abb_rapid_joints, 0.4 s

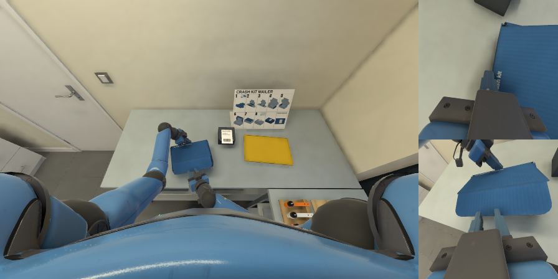R joints -61 -17 108 -36 -45 57, 358 94 140, 71 42 -56, 41 -90 -16, 28. L joints 4 22 64 30 -80 -84, 592 140 81, 14 -48 -87, -97 -24 -2, 0. Torso joints 843. Base. Head 0 58. Camera 99 0 904, 53 0 -85, 0 -100 0
T_ROB_R: MoveAbsJ [-61.2,-17.2,107.9,-36.4,-45.2,56.7], vmax, fine, tool0;
T_ROB_R: g_MoveTo 28.2;
T_ROB_L: MoveAbsJ [3.8,21.7,64.2,29.7,-80.5,-83.8], vmax, fine, tool0;
T_ROB_L: g_MoveTo 0.0;
Set_torso [842.8];
Set_base [0.0,0.0,0.0];
Set_head [0.0,58.0];

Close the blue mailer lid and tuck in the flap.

T_ROB_R: MoveAbsJ [-59.6,-16.6,105.5,-37.9,-40.7,56.6], vmax, fine, tool0;
T_ROB_R: g_MoveTo 28.4;
T_ROB_L: MoveAbsJ [3.7,21.3,64.6,29.9,-81.5,-83.3], vmax, fine, tool0;
T_ROB_L: g_MoveTo 0.4;
Set_base [-0.1,0.0,0.0];
